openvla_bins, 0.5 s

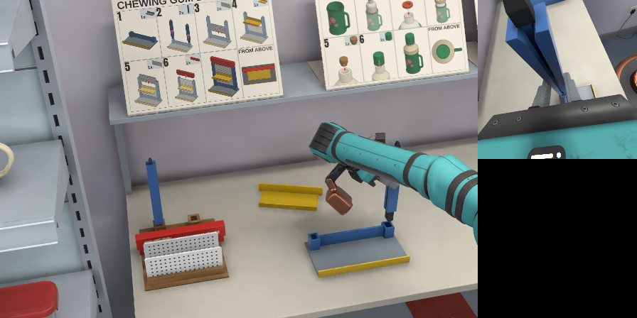R 397 57 1655, 78 43 46, 19 53 -83, 26. Camera 1168, -4 -84 -55

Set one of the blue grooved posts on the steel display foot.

128 132 131 128 128 128 0
